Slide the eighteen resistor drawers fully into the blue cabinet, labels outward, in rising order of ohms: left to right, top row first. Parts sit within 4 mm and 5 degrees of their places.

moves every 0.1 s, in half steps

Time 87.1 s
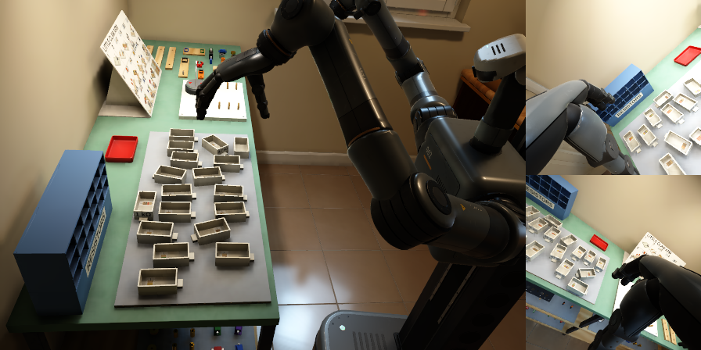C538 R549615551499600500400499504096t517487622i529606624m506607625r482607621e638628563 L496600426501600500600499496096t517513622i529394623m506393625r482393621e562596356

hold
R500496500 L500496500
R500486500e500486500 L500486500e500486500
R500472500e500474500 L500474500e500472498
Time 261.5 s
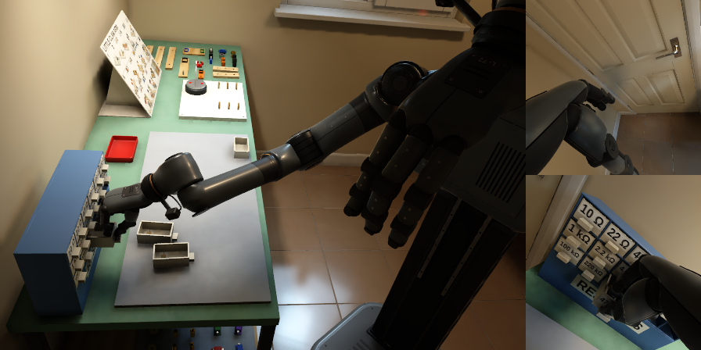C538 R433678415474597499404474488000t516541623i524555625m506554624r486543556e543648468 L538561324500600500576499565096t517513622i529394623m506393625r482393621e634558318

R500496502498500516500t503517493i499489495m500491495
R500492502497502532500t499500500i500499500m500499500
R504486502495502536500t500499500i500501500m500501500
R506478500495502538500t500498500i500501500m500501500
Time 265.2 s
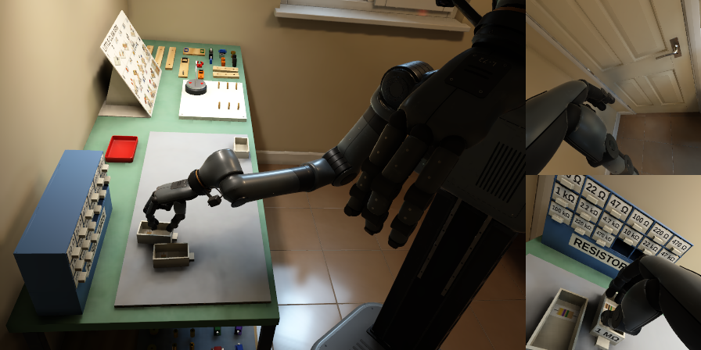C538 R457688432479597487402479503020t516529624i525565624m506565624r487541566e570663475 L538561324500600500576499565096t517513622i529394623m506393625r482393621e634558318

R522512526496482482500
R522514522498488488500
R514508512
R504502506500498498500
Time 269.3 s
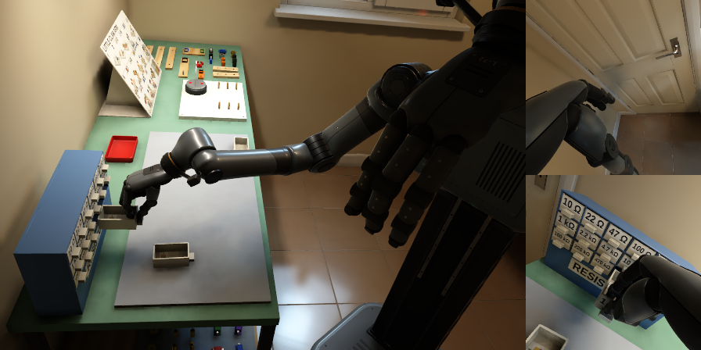C538 R442678430481596481404478484000t516542623i524556624m506554624r487542557e555655477 L538561324500600500576499565096t517513622i529394623m506393625r482393621e634558318

R486500498
R486500498
R484498498
R478498498
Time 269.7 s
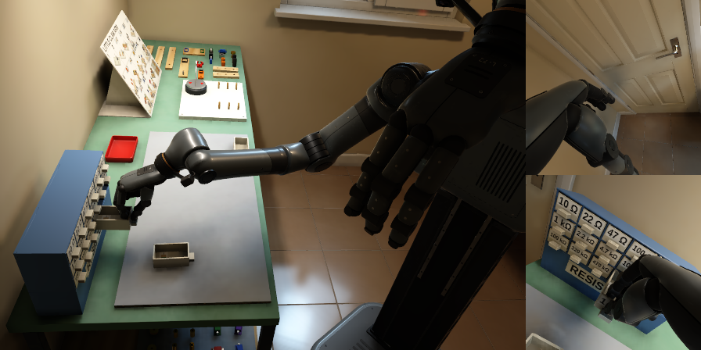C538 R438678429481596481404478484000t516542623i524556624m506554624r487542557e552654476 L538561324500600500576499565096t517513622i529394623m506393625r482393621e634558318

R474500498500500502500
R472500496498500510500
R476500498498500516500
R486498498498500512500
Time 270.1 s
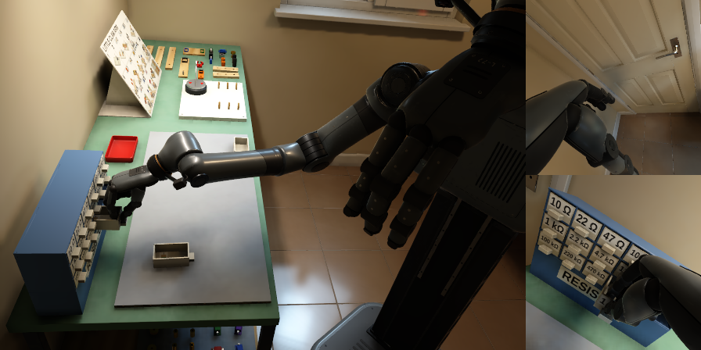C538 R433678429475595481405472484000t516542623i524556624m506554624r487542557e550653474 L538561324500600500576499565096t517513622i529394623m506393625r482393621e634558318

R496498500500500506500
hold
hold
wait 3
R500496502
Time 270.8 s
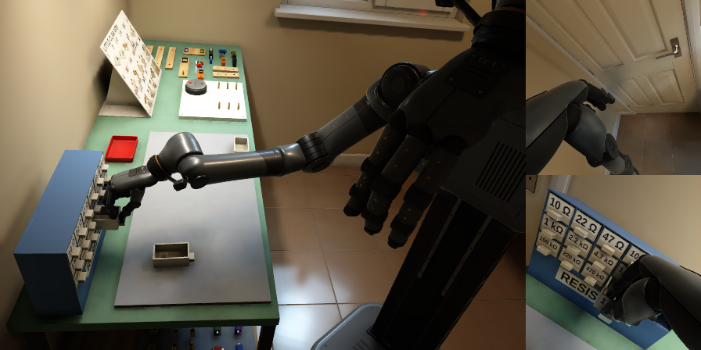C538 R432678429473594481406470484000t516542623i524556624m506554624r487542557e550653474 L538561324500600500576499565096t517513622i529394623m506393625r482393621e634558318

hold
Rt505533482i498481491r500501500
hold
hold
R500498498502512512500t502518493i499490496m500491495
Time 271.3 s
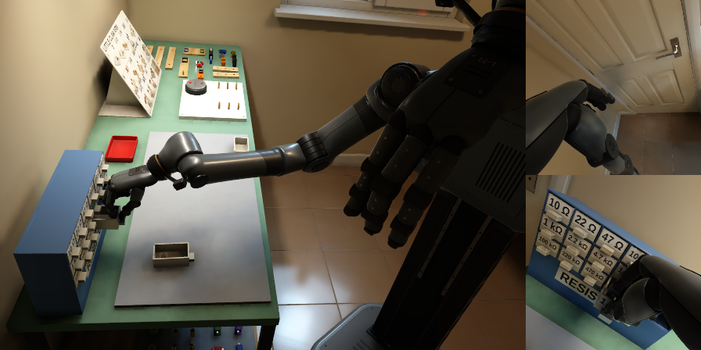C538 R432678429472594481406469485000t516542623i524556624m506554625r486543557e550653474 L538561324500600500576499565096t517513622i529394623m506393625r482393621e634558318

R500494498506522522500t501500500i500500501m500499500r500499500
R502488496508526526500t500499500i500501500m500501500
R504480496508528528500t500498500i500501500m500501499
R510476498508528528500t500499499i500502499
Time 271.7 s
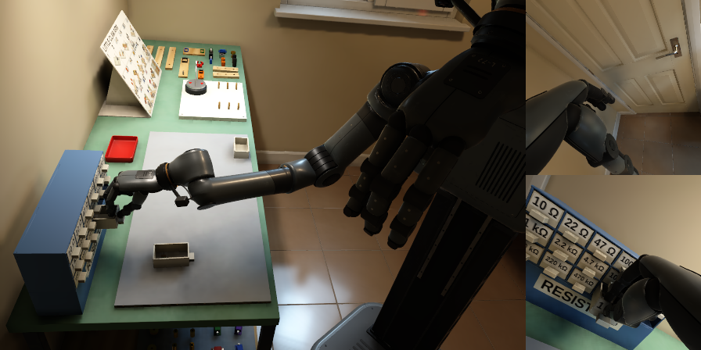C538 R432675428453588494412452501003t516538624i524557625m506557625r487542557e557658466 L538561324500600500576499565096t517513622i529394623m506393625r482393621e634558318

R518478498510528528500t500499499i500503500m500501499
R530492499510528526500t500493500i501507500m500507500r500499504e540520477
R542510499508528526500i500505500m500507500r500499505e538518503
R548534501508528526500i500503500m500505500r500499508e536516515
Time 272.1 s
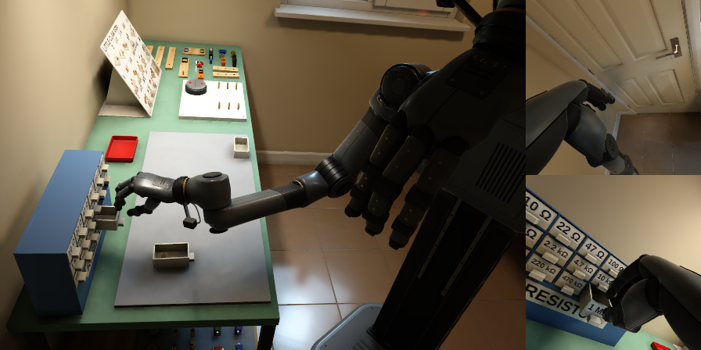C538 R437673428439578508422438512012t516533623i525563624m506562625r487541560e565662461 L538561324500600500576499565096t517513622i529394623m506393625r482393621e634558318

R548554499508526524500t501497500e526510518
R532562499506518518500r500500505e508502514
R506556500504508510500
R474536498502504504500
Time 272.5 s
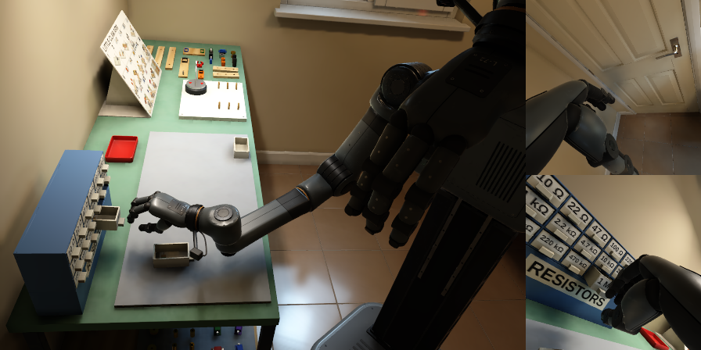C538 R443686428431569521434428518016t517531623i525563625m506563625r487540566e567663464 L538561324500600500576499565096t517513622i529394623m506393625r482393621e634558318

R450512497
R440500495
R440498497
R456498497
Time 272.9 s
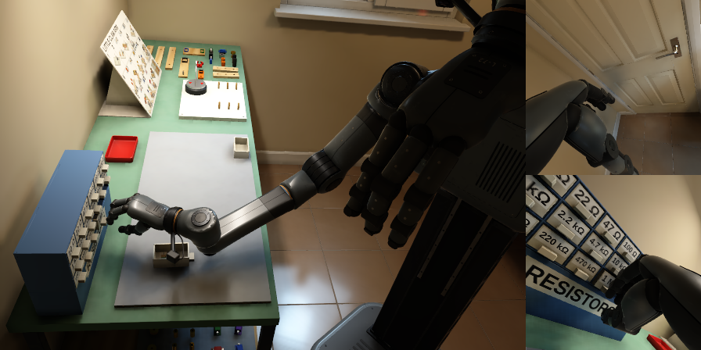C538 R430686428431569521434427519016t517531623i525563625m506563625r487541567e556657459 L538561324500600500576499565096t517513622i529394623m506393625r482393621e634558318

R476498498
R490498498
R496498500
R498500500
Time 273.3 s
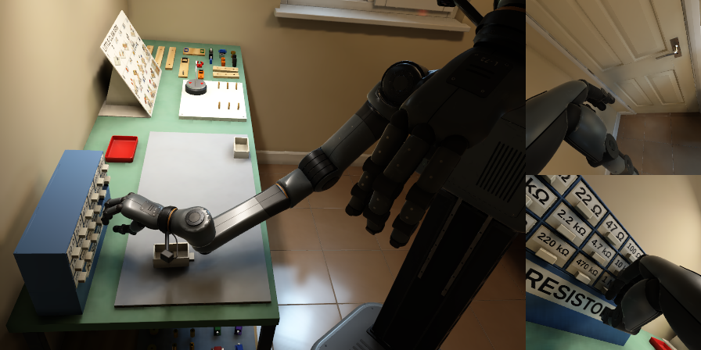C538 R428686428431569521434427519015t517531623i525561624m506563625r487541567e553655458 L539561324500600500576500565096t517513622i529394623m506393625r482393621e634558318

Ri500504501
R502500500t500498500i501506501m500502500
R524500504500498496500i501507501
R546500509502496490500i501507501
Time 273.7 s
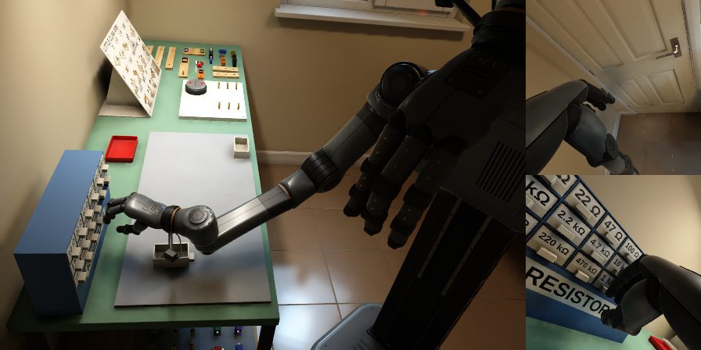C538 R431686428432570520432429518020t517529623i525566625m506565625r487541567e555657459 L538561324500600500576499565096t517513622i529394623m506393625r482393621e634558318

R558500525504494480500i500502500
R561496541506492472500i500499500
R551496557507488468500i500498500
R541498567509488468500i500498500
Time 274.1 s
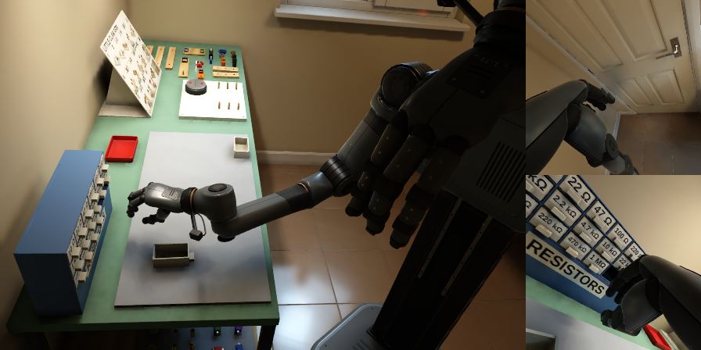C538 R444685438446582519418444510020t517529623i525566625m506565625r487541567e569663464 L539561324500600500576499565096t517513622i529394623m506393625r482393621e634558318

R537500577509486468500
R537500583511484470500
R541500587512480472500e521496582
R543500587512478474500e520486594
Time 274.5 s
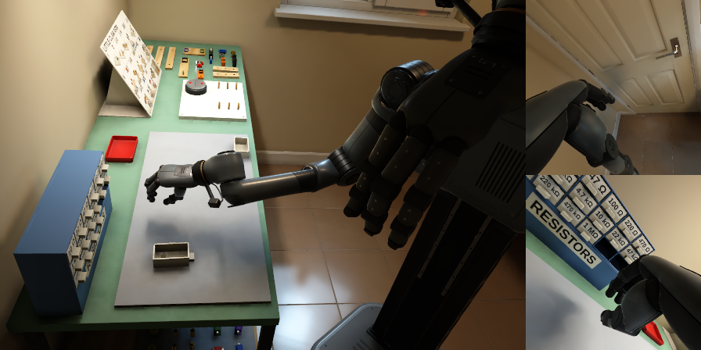C538 R451686454460589520408460497020t517529623i525565625m506565625r487541567e575664477 L538561324500600501576499565096t517513622i529394623m506393625r482393621e634558318

R544500589512476476500e524478600
R544500591512474478500
R546500589512470482500
R543500585510470486500
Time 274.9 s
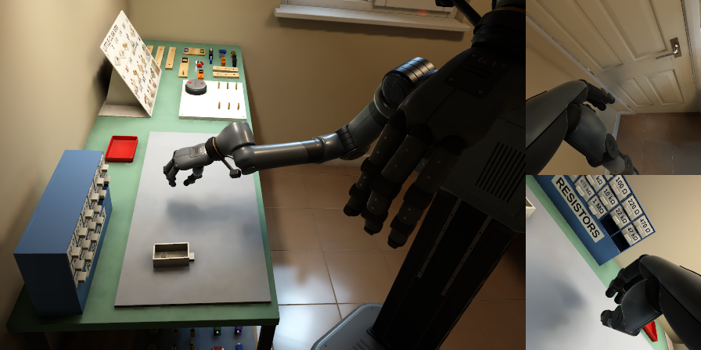C538 R463686476471593522407477473020t517529623i525565625m506565625r487541567e582658499 L538561324500600500576499565096t517513622i529394623m506393625r482393621e634558318

R543500585510468488500
R543500585510466490500
R541500581508466492500
R537500575506466492500
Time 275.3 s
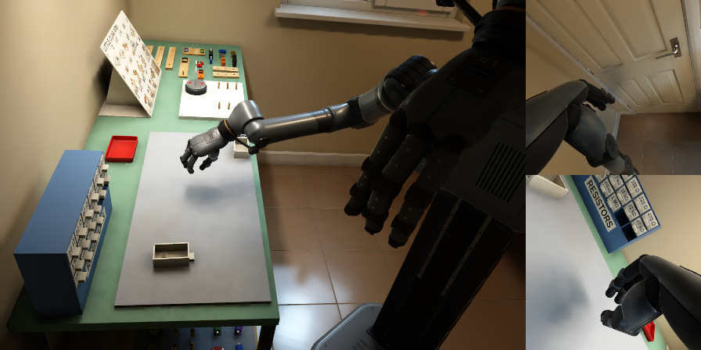C538 R472686494471593522415486449020t517529623i525565625m506565625r487541567e590643519 L538561324500600500576499565096t517513622i529394623m506393625r482393621e634558318

R537500573506466494500
R537500573504464496500
R535502571504464496500
R533500567504466498500e509420534
